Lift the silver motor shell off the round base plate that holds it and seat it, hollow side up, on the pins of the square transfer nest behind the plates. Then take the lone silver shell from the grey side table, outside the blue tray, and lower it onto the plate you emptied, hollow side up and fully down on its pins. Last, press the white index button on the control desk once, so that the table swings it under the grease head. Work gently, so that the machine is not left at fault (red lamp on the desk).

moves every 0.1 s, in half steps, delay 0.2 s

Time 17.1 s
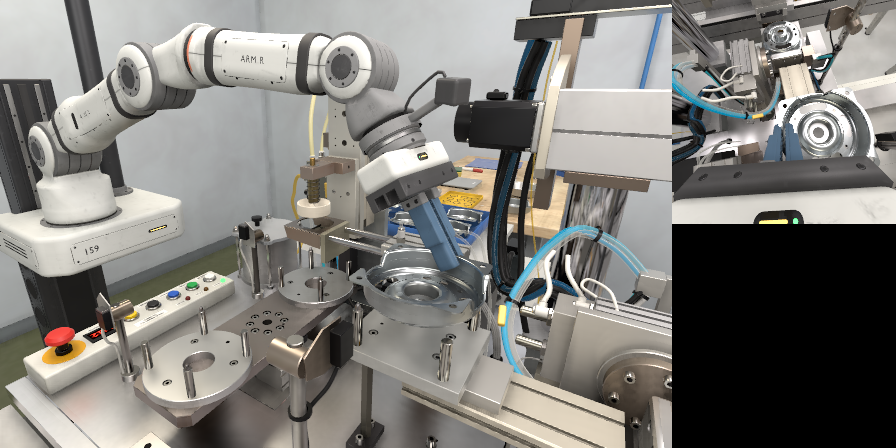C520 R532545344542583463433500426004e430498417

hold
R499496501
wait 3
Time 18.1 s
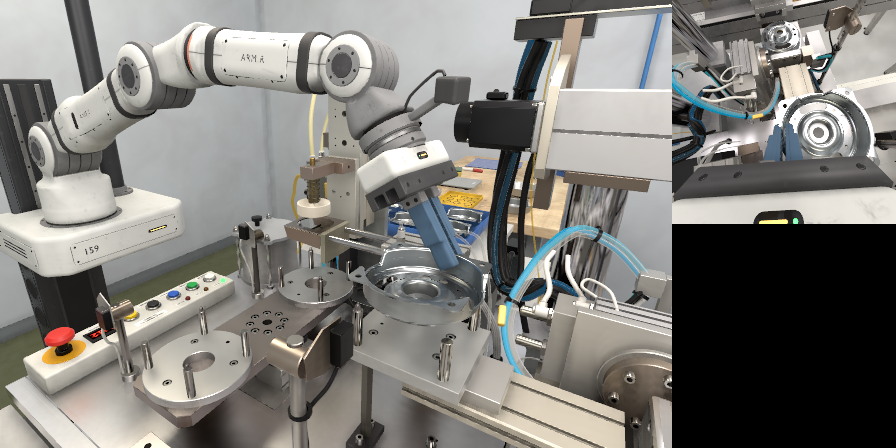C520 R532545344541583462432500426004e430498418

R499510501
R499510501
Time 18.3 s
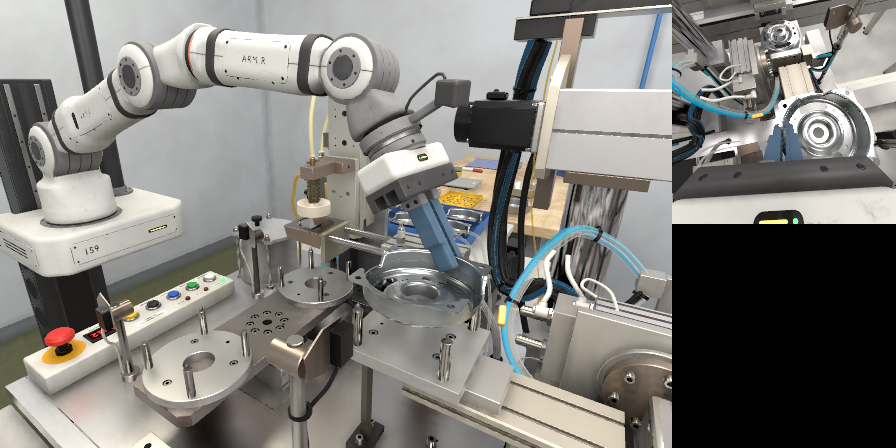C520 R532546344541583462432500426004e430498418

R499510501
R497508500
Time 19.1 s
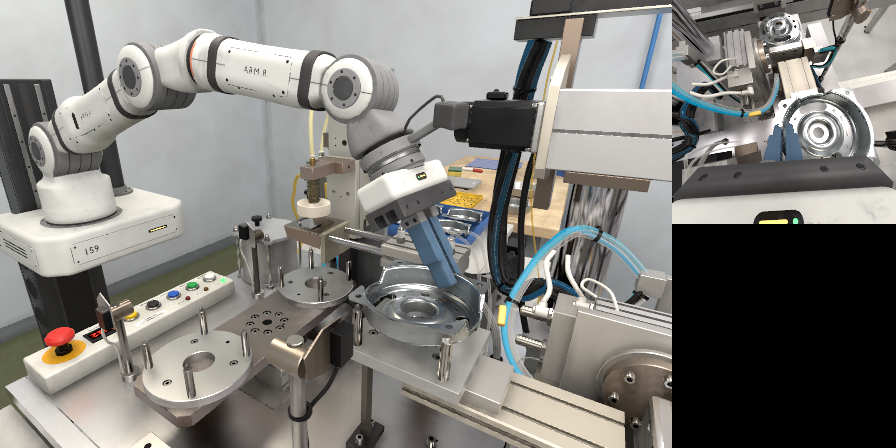C520 R532551344541583462432500426004e430498418

R500510500
R499508501
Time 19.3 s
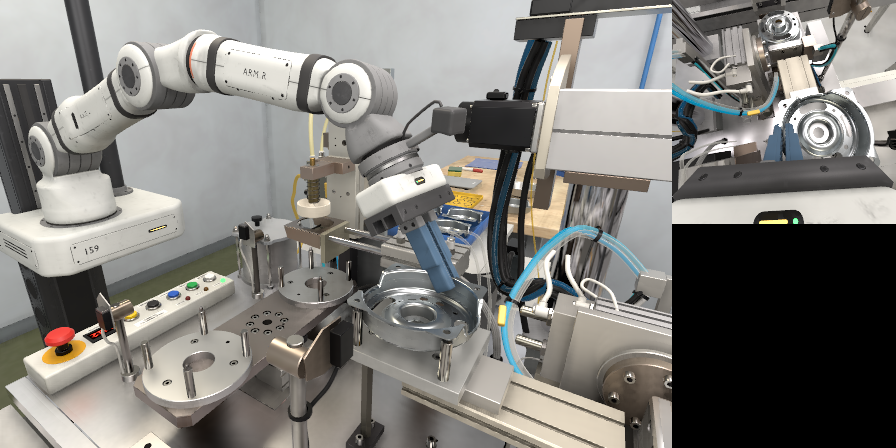C520 R532552344541583462432500426004e430498418

R499506501
hold
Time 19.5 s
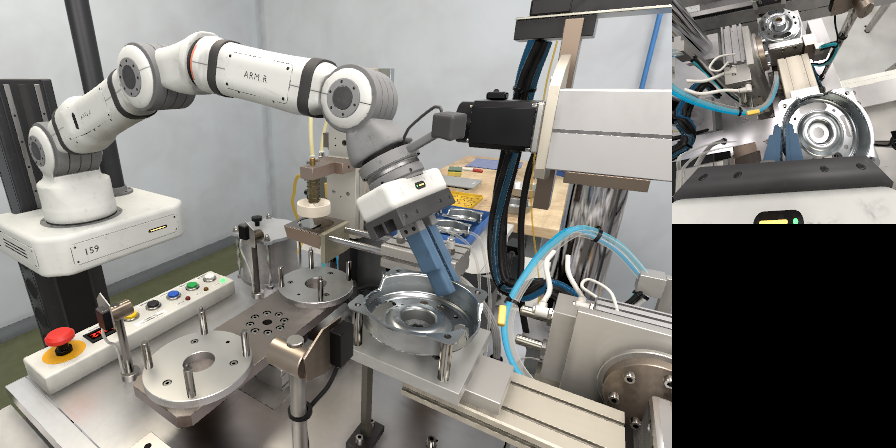C520 R532553344541583462433500426004e430498418

R500502500
hold
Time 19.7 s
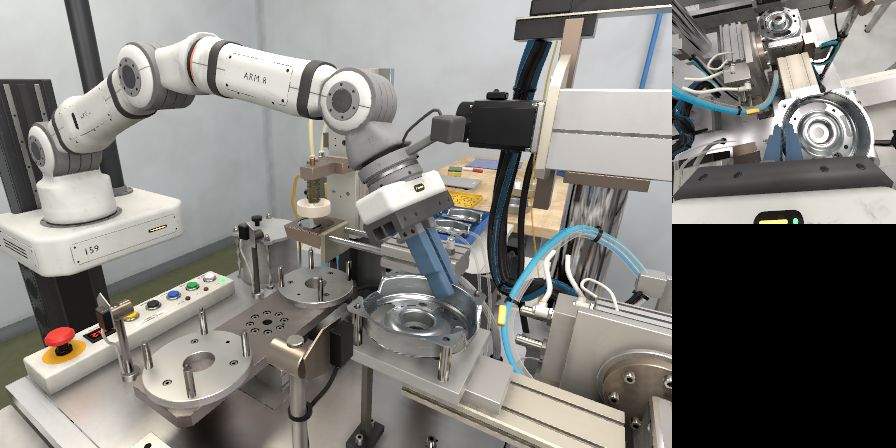C520 R532553344541583462432500426004e430498418

hold
R500502500500500500520
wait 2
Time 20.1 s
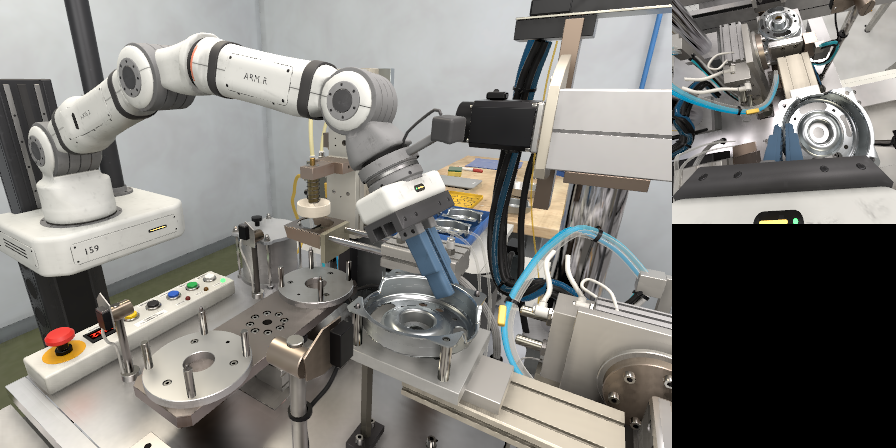C520 R532553344541583462432500426004e430498418

hold
hold
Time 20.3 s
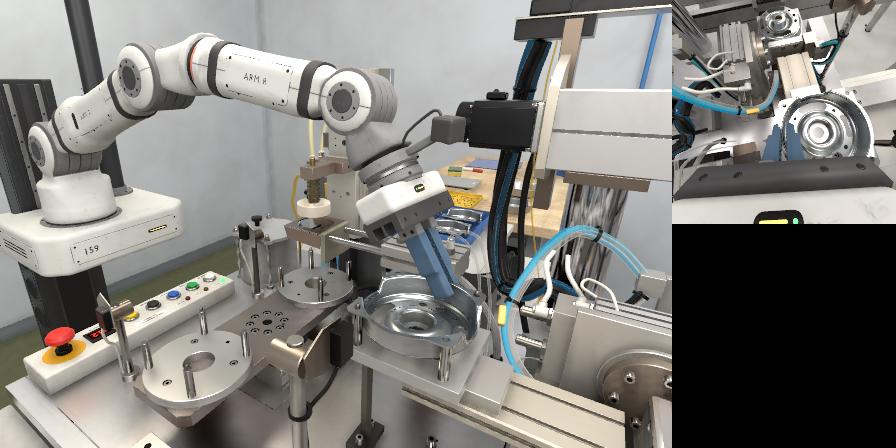C520 R532554344541583462432500426015e430498418

hold
R500494500
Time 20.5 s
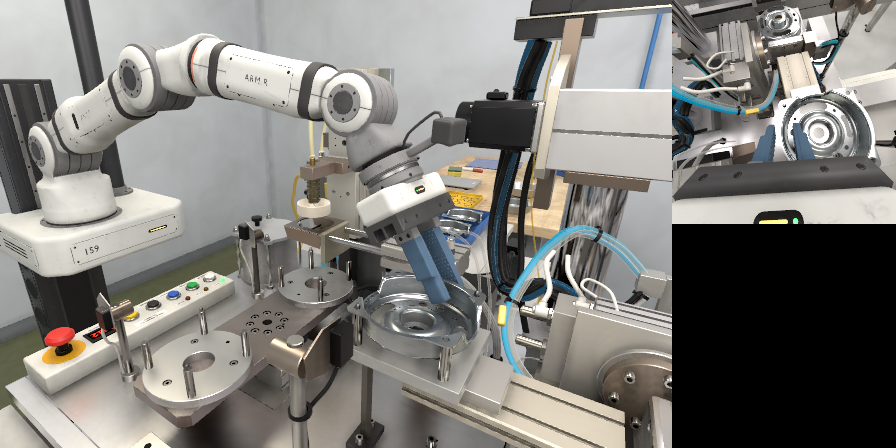C520 R532554344541583462432500426024e430498418

R497478500
R490458504
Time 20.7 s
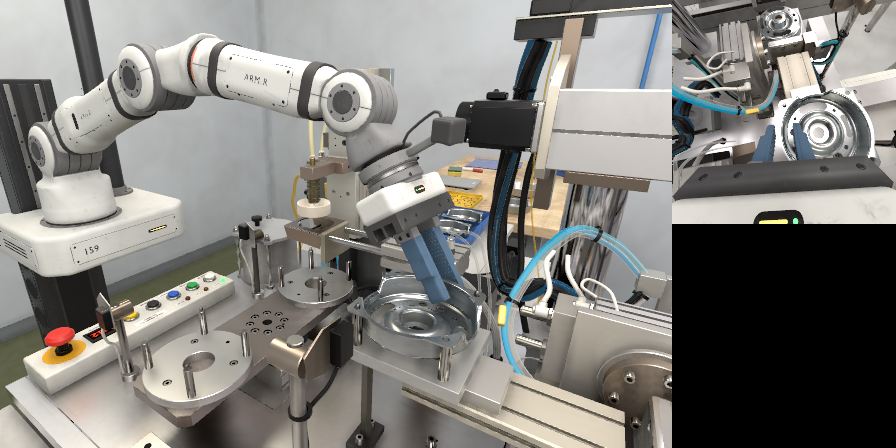C520 R532554344541583462432500426024e431498418

R467442514501496501500
R441436525504494504500
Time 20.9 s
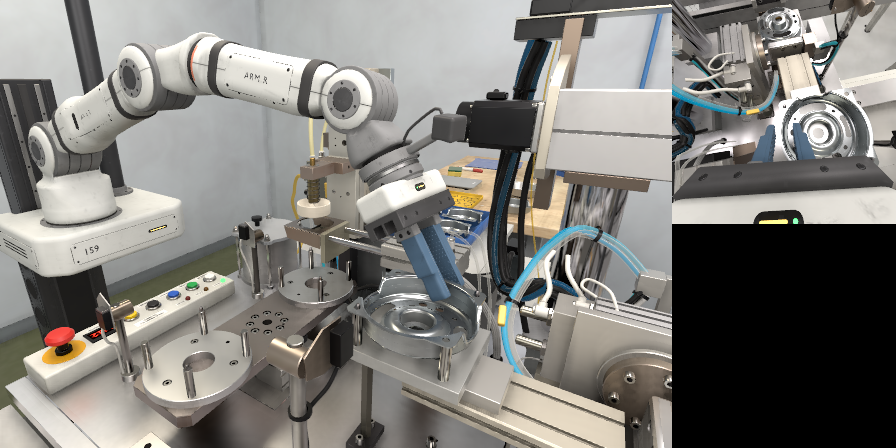C520 R532551344541583462432500426024e430496418

R410450538505490509500
R388472547507486510500
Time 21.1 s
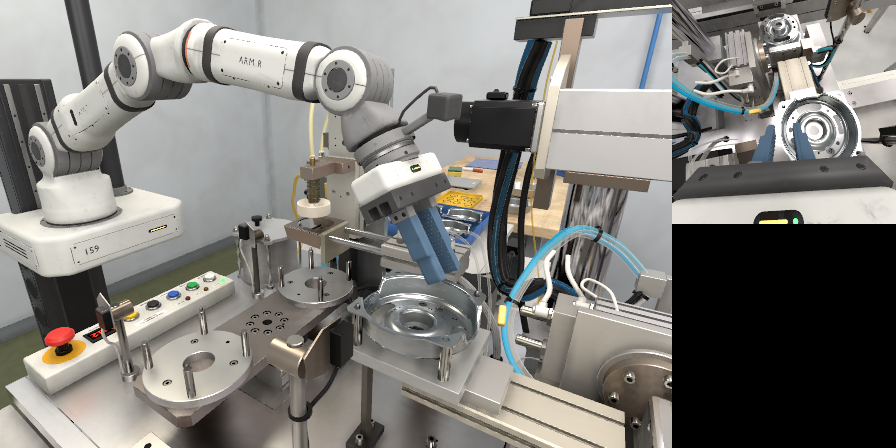C520 R528545346541583463434500425024e425485420

R378482551507486510500
R377484552508486512500
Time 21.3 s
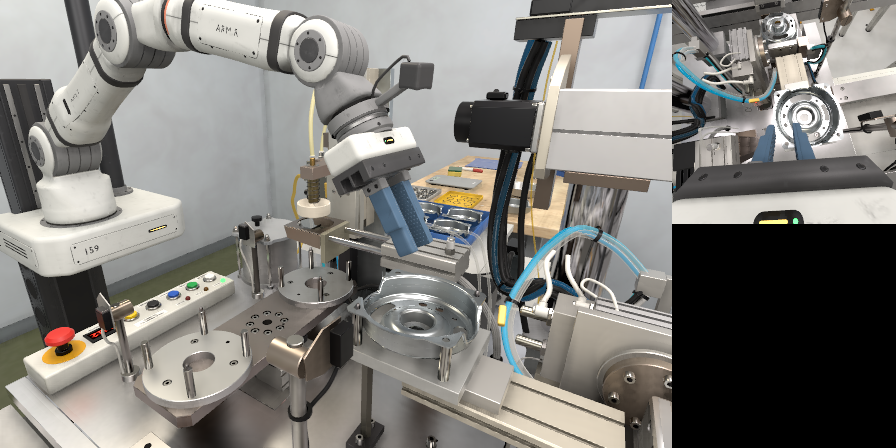C520 R517540350540585467437499422024e417472424

R379484555508486512500
R383486562510486510500
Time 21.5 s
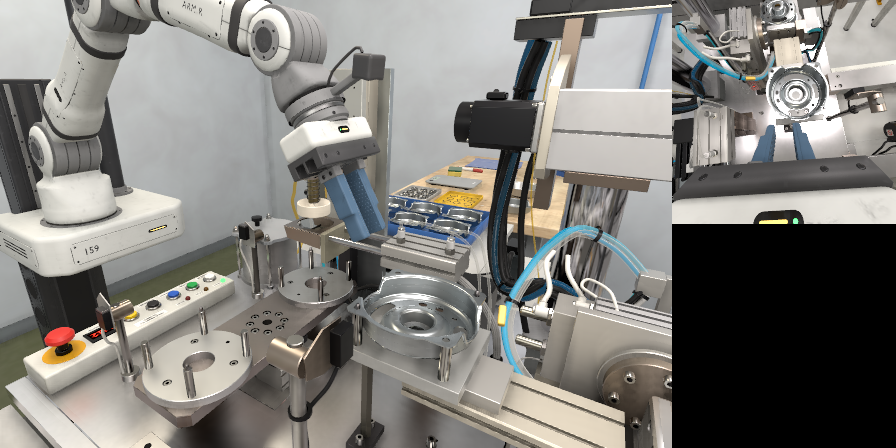C520 R504538356539587470441499419024e407461428

R390490573510486510500
R398492584507488510500
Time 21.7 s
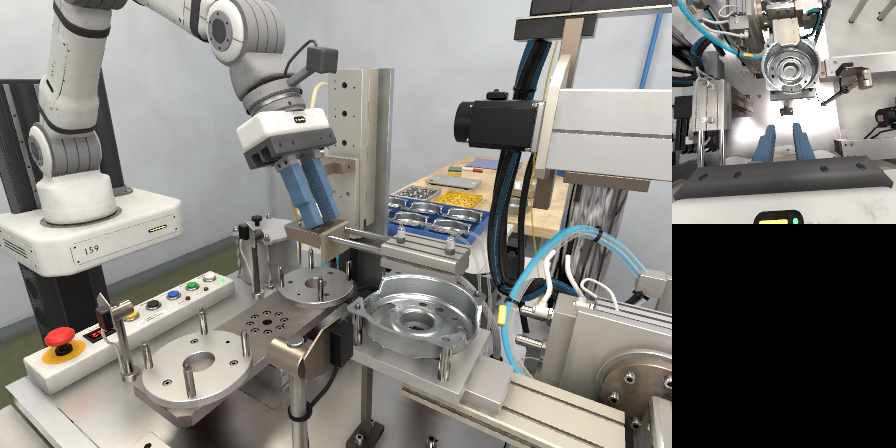C520 R492537362537589475445499416024e399453432

R412496596505490509500
R423500608505492509500
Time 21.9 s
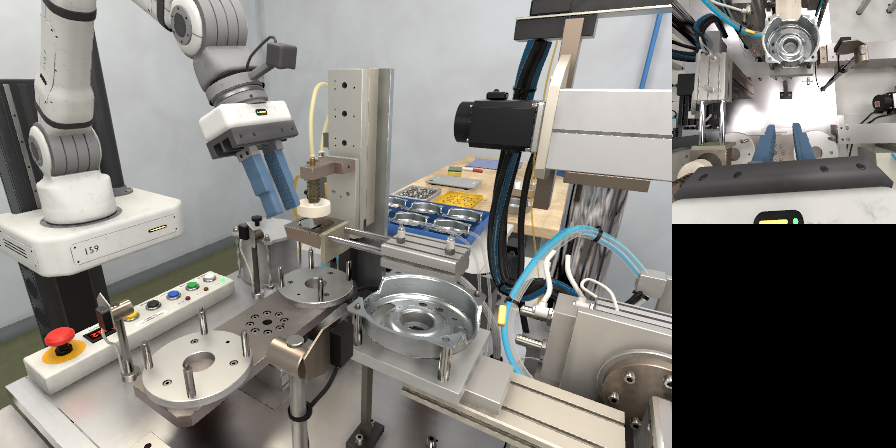C520 R480536370535591479450500414024e391446438

R438506615504494507500
R451508620503494506500
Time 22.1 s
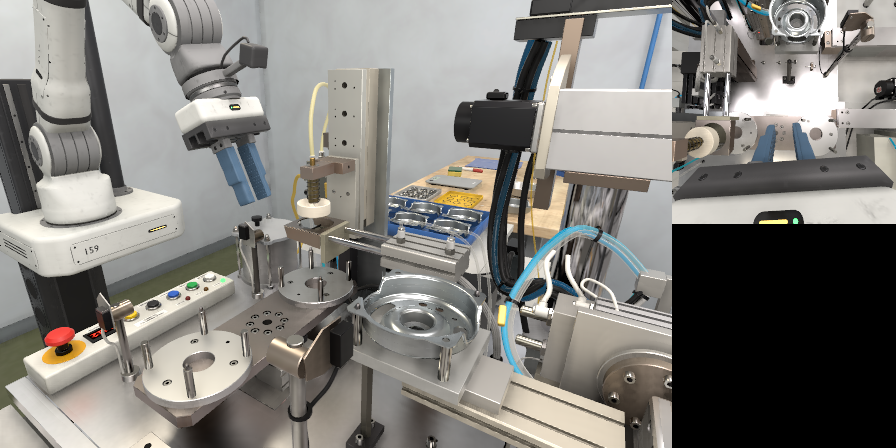C520 R471536380534592481452500412024e384441445

R460510625504496504500
R465512626504498504500
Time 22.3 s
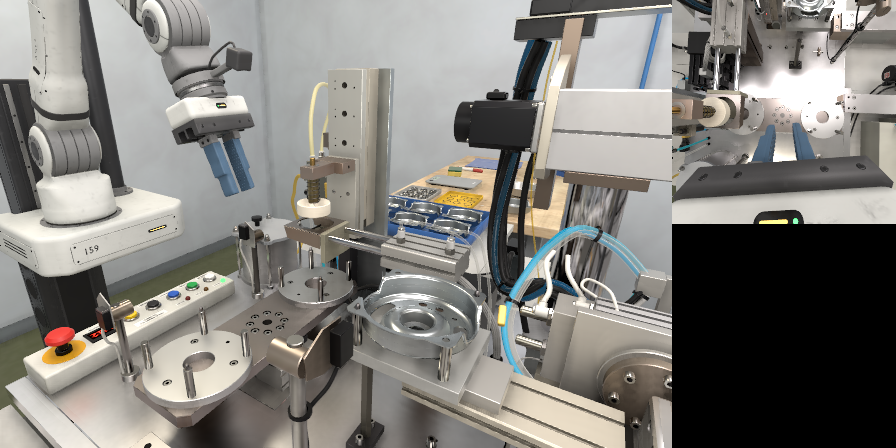C520 R465537393532593483454499411024e378438452

R467512626501498504500
R469512628501496504500
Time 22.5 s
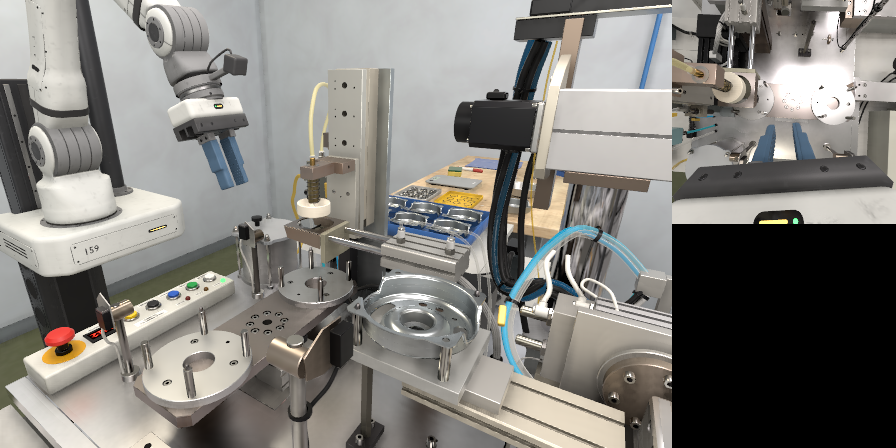C520 R461538406531594484455500411024e372436458

R474512628503496503500
R480512628503496503500
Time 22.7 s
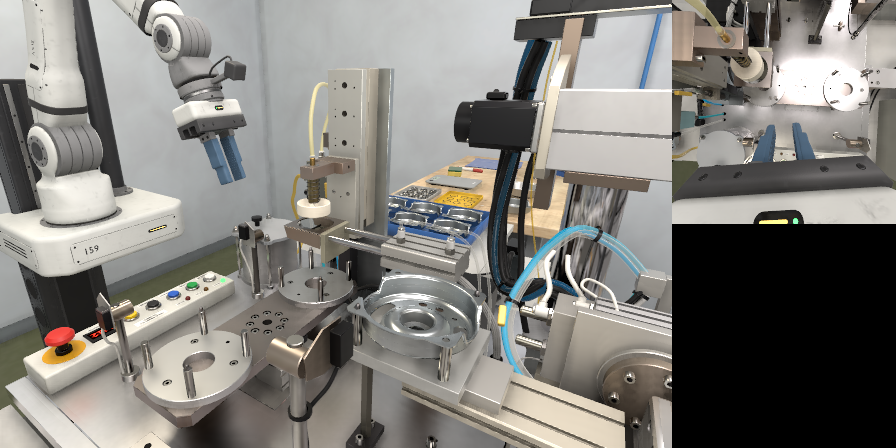C520 R457539419530594484456499410024e367434463

R491514628503494503500
R504514630503492503500
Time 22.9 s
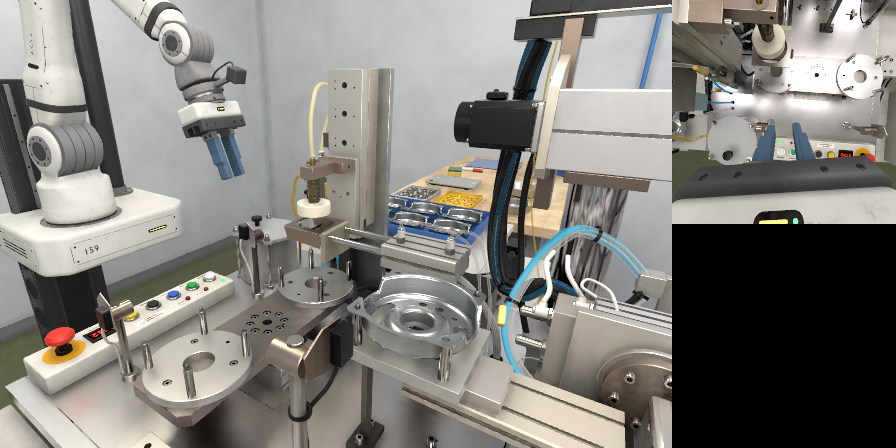C520 R454541433529594485457499410024e363434466

R517514629501492501500
R530512628503490500500
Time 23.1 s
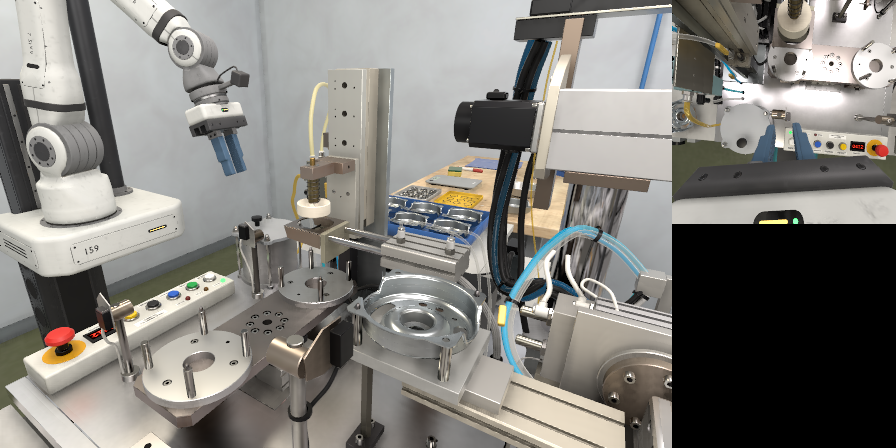C520 R453542446529595486459499409024e361434468

R545514625503488500500
R557516619501486499500
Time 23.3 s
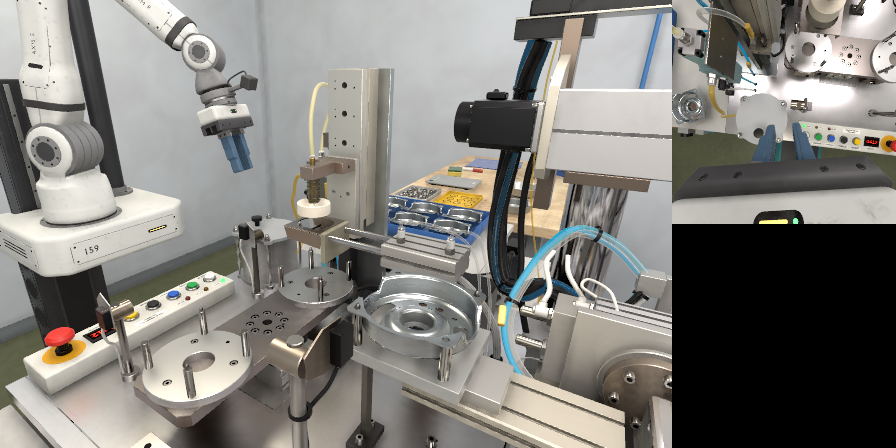C520 R455543460529595487462499408024e364434470

R567524616501486499500
R573532610501484499500
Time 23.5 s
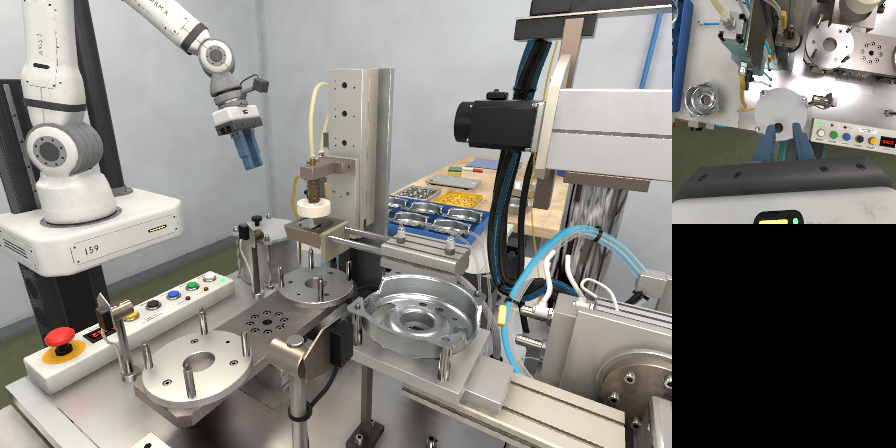C520 R460545473529595489466499406024e370435472

R577548600501484499500
R579562590501484499500
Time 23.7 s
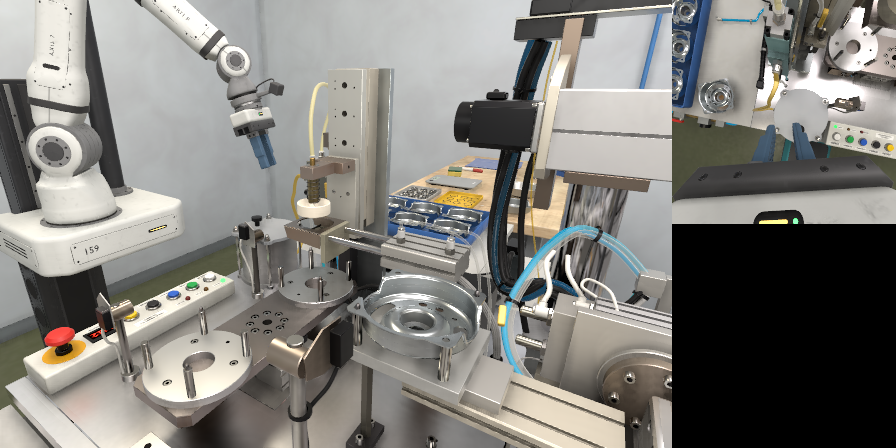C520 R467548485530595490471499404024e379437476

R579574576501482499500
R580584565500482497500
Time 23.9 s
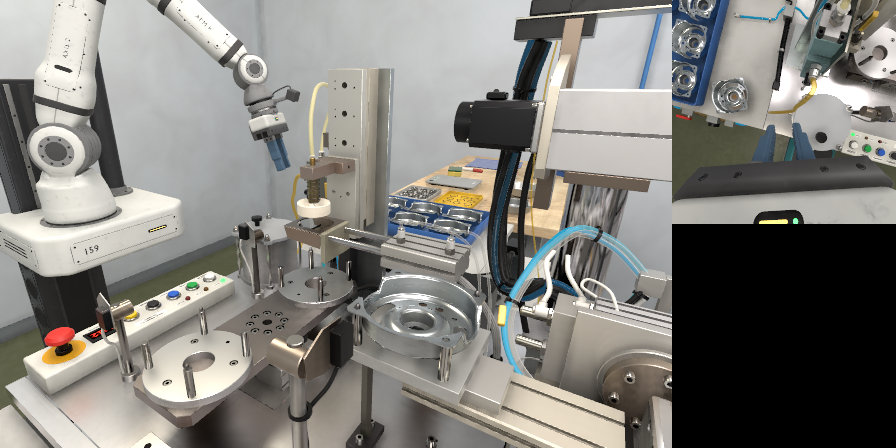C520 R474553495531595492476499403024e389441481

R579594555502484496500
R576600546502484496500
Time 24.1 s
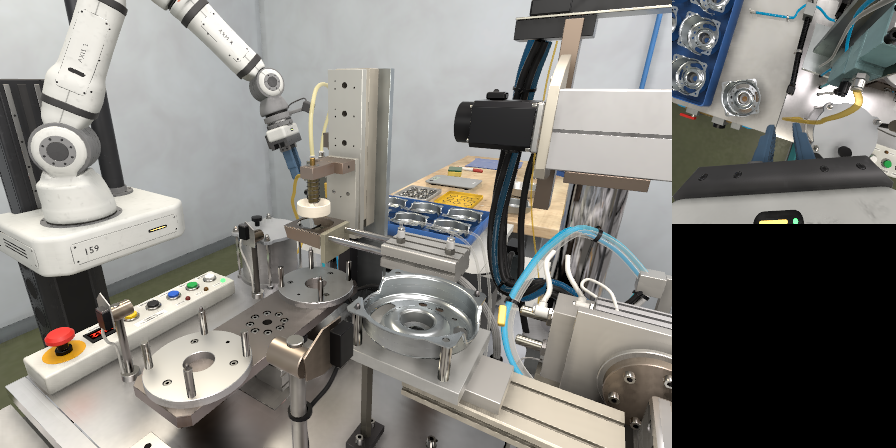C520 R482561502531595494483499402024e400447485

R571600538501484499500
R563596529501488499500
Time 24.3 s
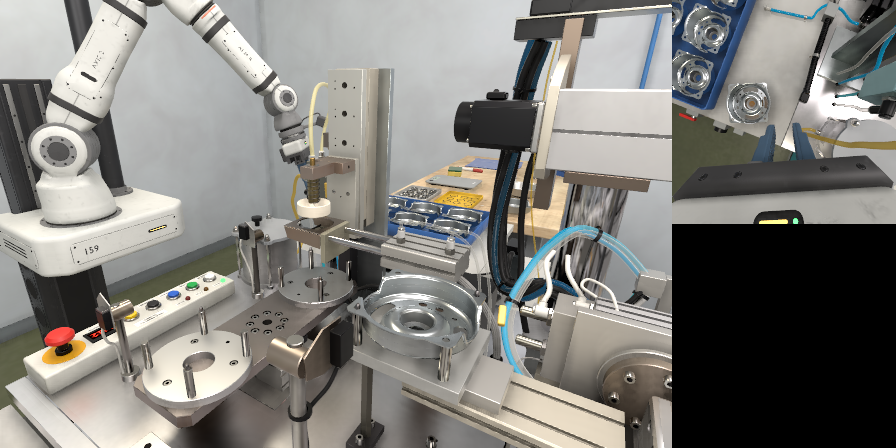C520 R490571508533594496488500401024e410454489

R550584516500492497500
R535570505500494497500
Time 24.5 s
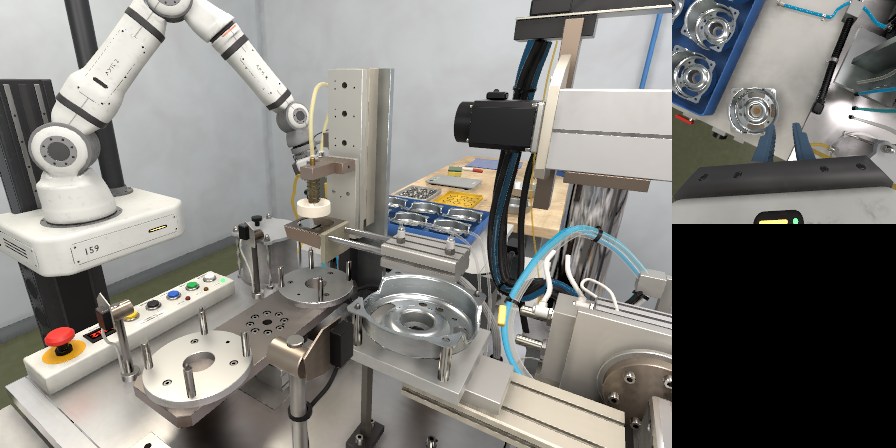C520 R497582511533594498494500400024e419462492

R523550501
R511532498
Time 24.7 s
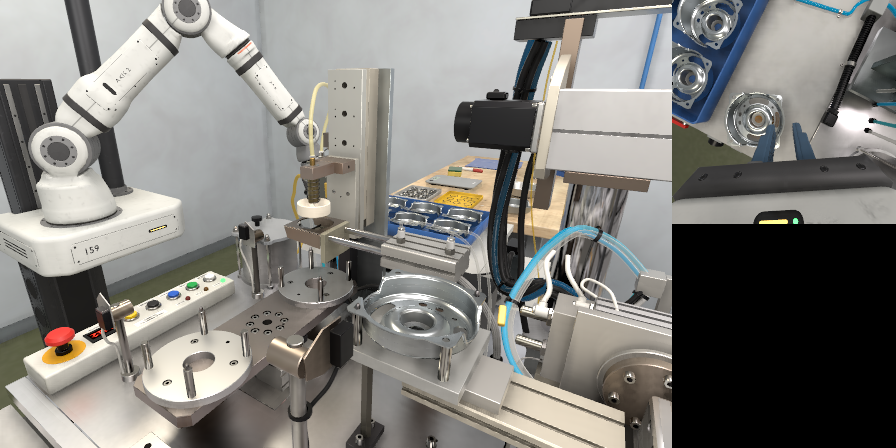C520 R502590512533594498496499400024e424468493

R506514500
hold
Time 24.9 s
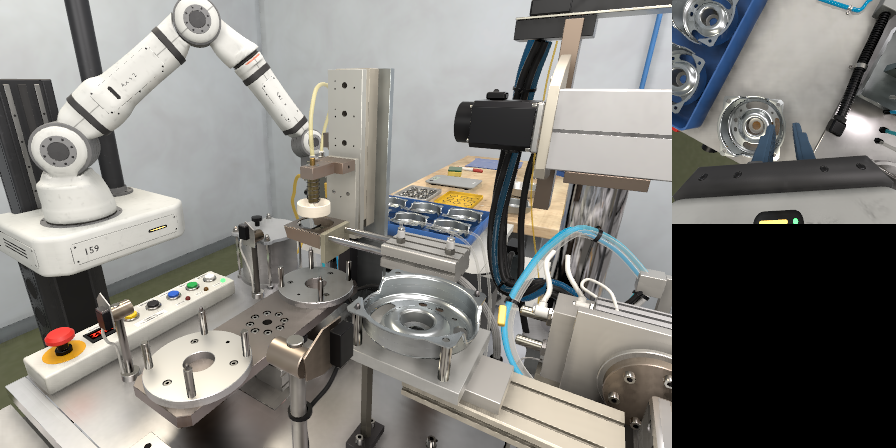C520 R504595512534594499497500400024e426470494

R500500500
hold
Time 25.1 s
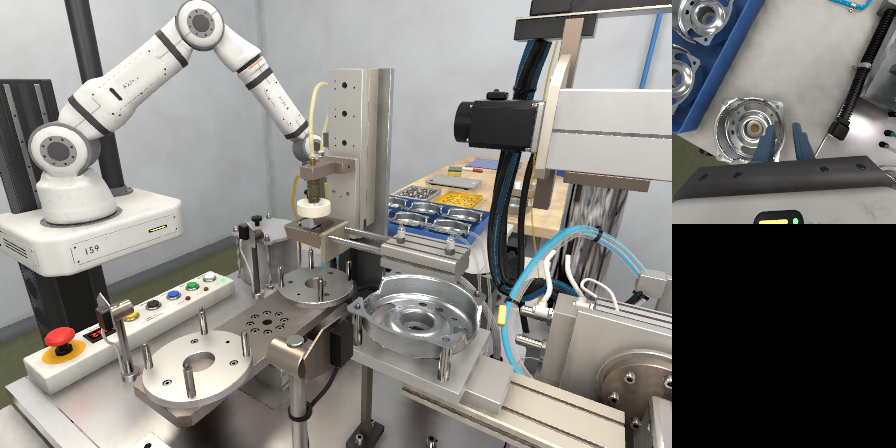C520 R504596512534594499497500400024e427471494

hold
hold
R500500500
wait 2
R503516503
R503532506500502500500
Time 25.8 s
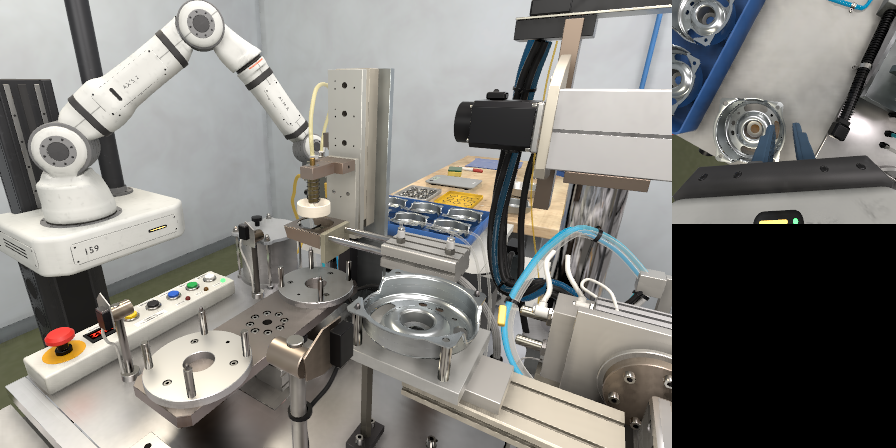C520 R504596512534594499497500400024e427471494

R503540506
R501536504
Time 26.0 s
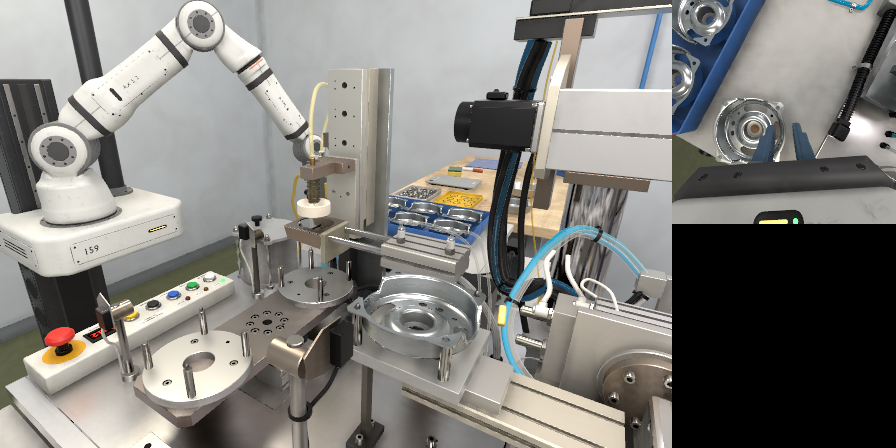C520 R505598512534594499497500400024e428473495

R500528503
R500518500
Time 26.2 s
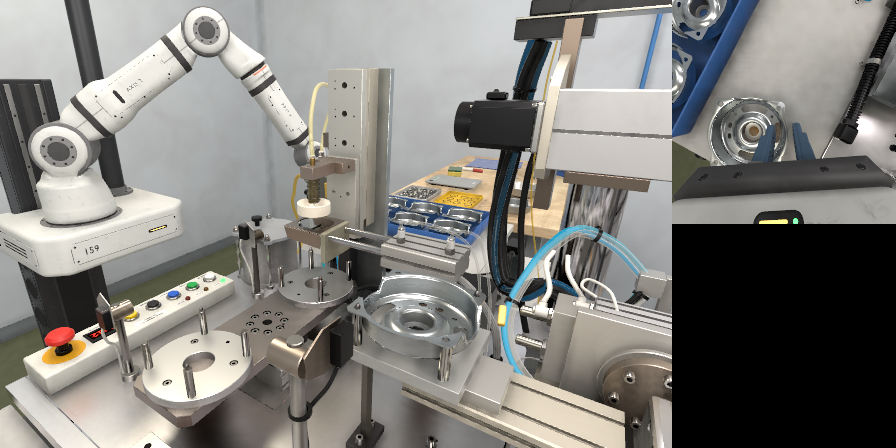C520 R505603513534594498496500400024e430476496

hold
hold
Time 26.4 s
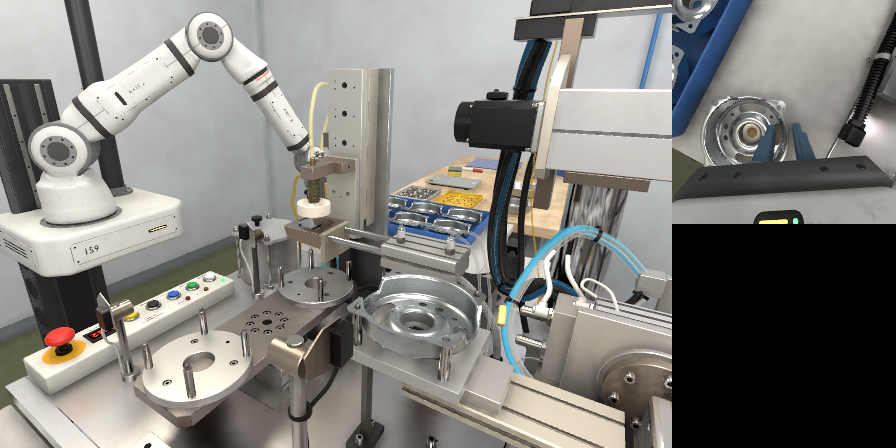C520 R505605513534594498496500400024e431477496

hold
R500500500500500500476
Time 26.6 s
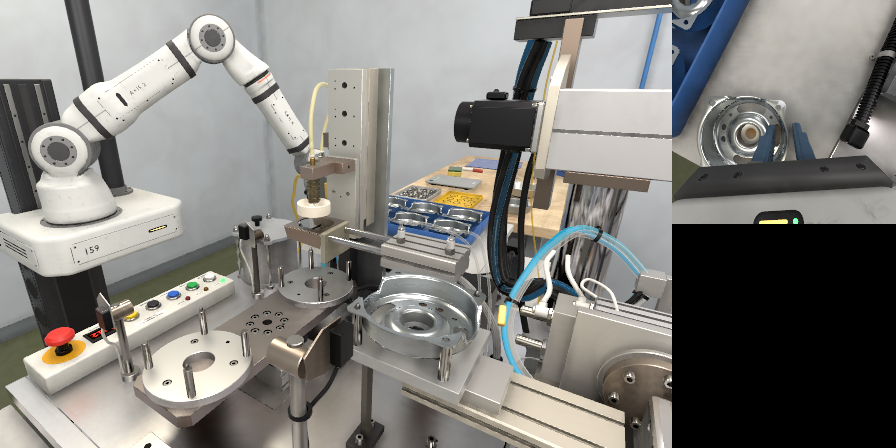C520 R505606513534594498496500400024e431477496

hold
hold
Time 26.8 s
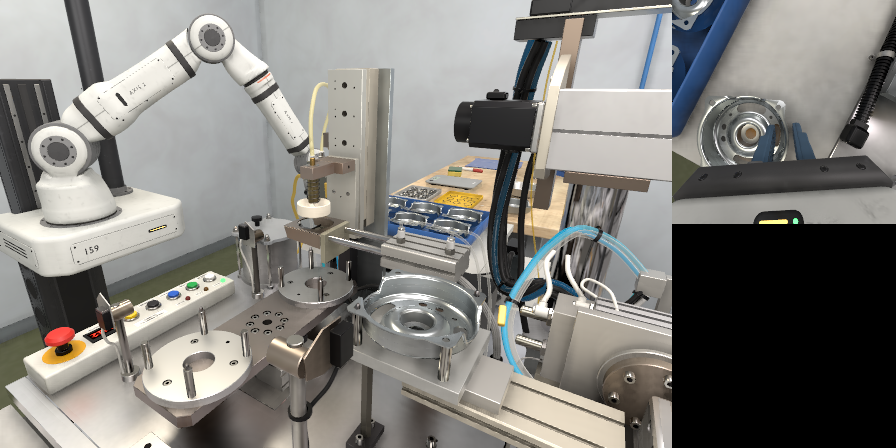C520 R505606513534594498496500400024e431477496

hold
hold
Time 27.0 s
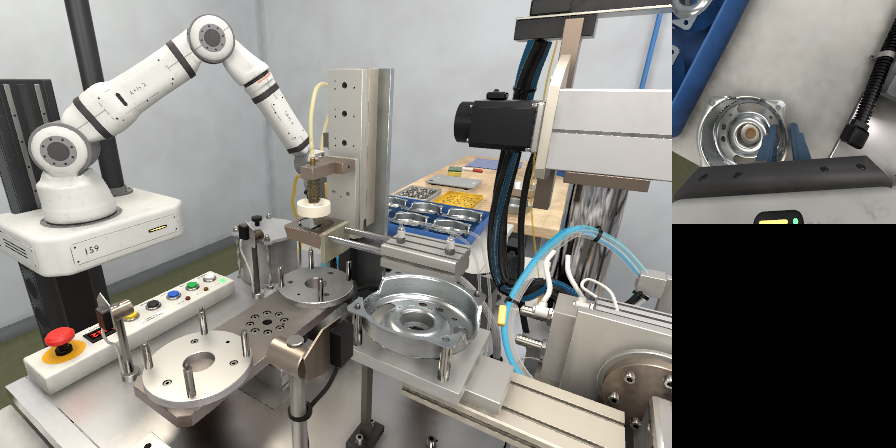C520 R505606513534594498496500400008e431477496

hold
hold
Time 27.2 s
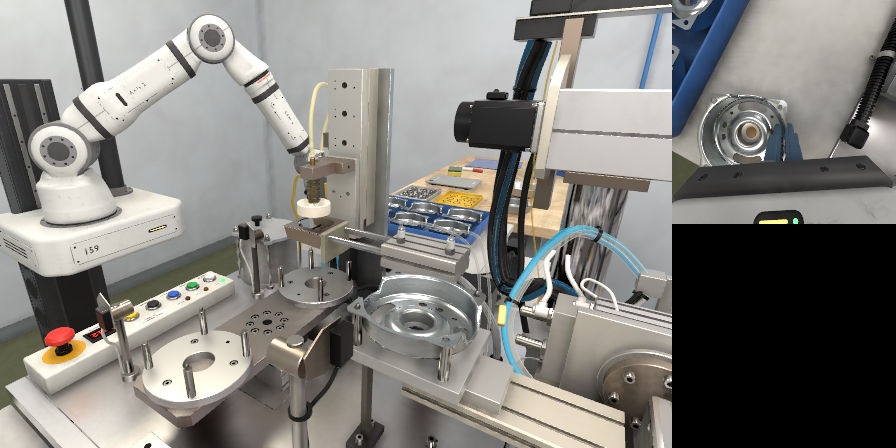C520 R505606513534594498496500400003e431477496

hold
R499484501
R496466501
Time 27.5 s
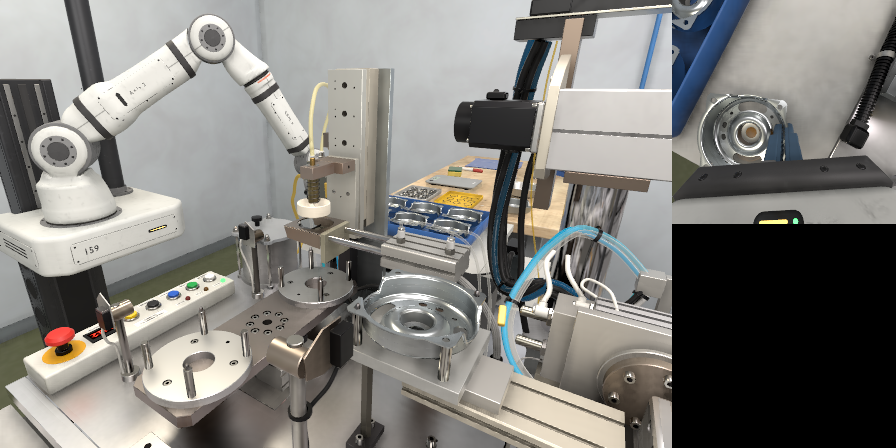C520 R505606513534594498496500400003e431477496

R490434498
R482410495501502501500
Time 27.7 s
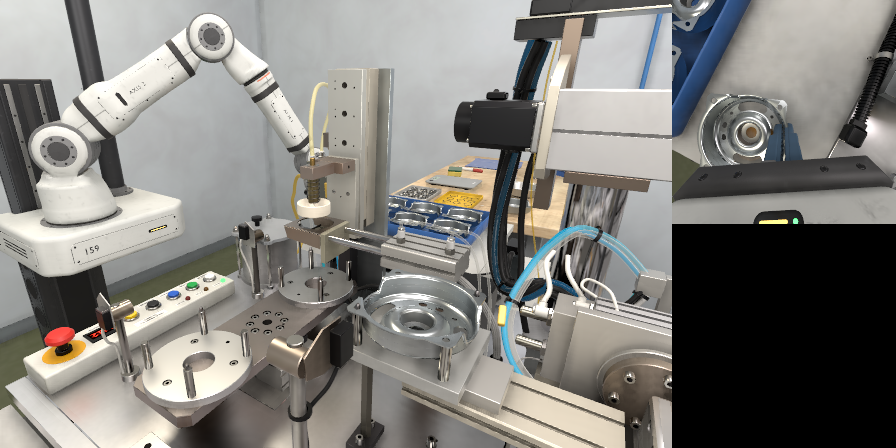C520 R505603513534594498496500400003e430475496

R464396487
R444398478
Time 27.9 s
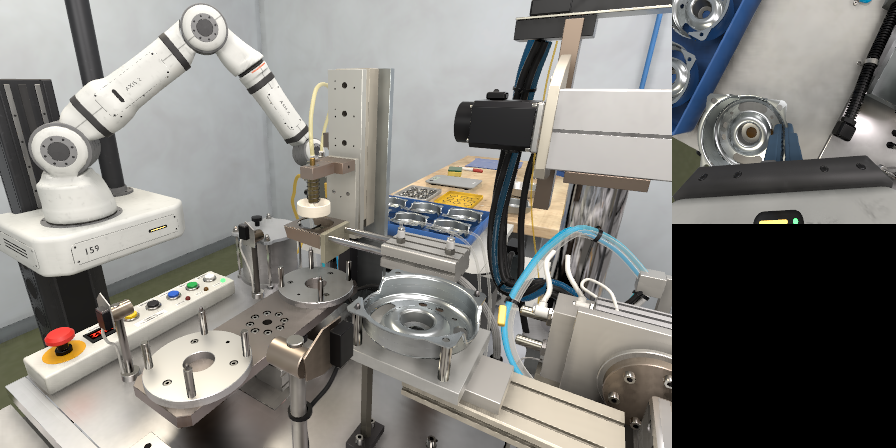C520 R503594513534594498496500400003e425469494

R425410466
R412424459
